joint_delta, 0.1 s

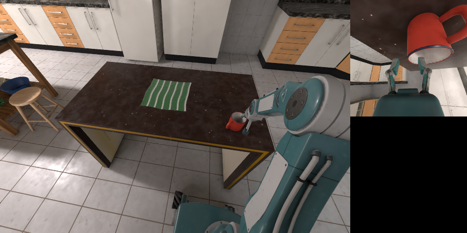R joints 7 29 111 -8 10 10, 585 -75 86, 50 -9 -86, 17 99 0, 40. Base. Camera 17 174 679, 62 16 -77, 25 -97 0

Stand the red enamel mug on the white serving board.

R501528503465469535500
